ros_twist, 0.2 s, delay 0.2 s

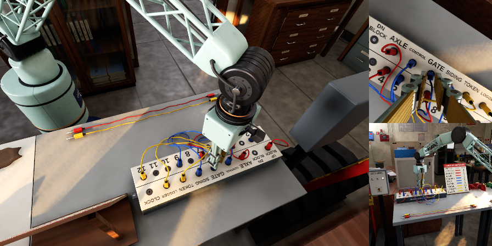R 600 -763 124, 0 0 -100, -91 -41 0, 19. Base. Camera 365 -995 700, 26 56 -79, 93 -37 5

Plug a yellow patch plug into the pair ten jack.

twist: {linear: {x: 0.026, y: 0.153, z: 0.118}, angular: {x: -0.15, y: -0.27, z: 0.37}}
gripper: {position: 0.019}
cmd_vel: {linear: {x: 0.000, y: 0.000}, angular: {z: 0.00}}
